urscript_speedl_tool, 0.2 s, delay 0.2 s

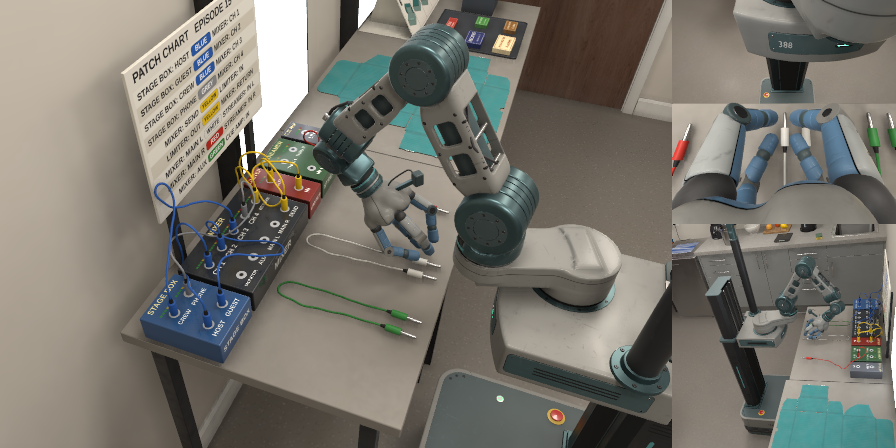R 186 854 852, 66 71 -24, -71 50 -49, 30, tips 0 -24 157, 24 0 158, 0 24 157, -24 0 157. Base. Camera 1758, 1 68 73, 100 -2 0

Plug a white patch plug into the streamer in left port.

speedl(in_tool([-0.011, 0.010, 0.017, 0.03, -0.02, -0.03]), a=5)
rq_move(207)
set_thumb([0.000, 0.000, 0.000])
set_index([0.000, 0.000, 0.000])
set_middle([0.000, 0.000, 0.000])
set_ring([0.000, 0.000, 0.000])
set_base([0.000, 0.000, 0.00])
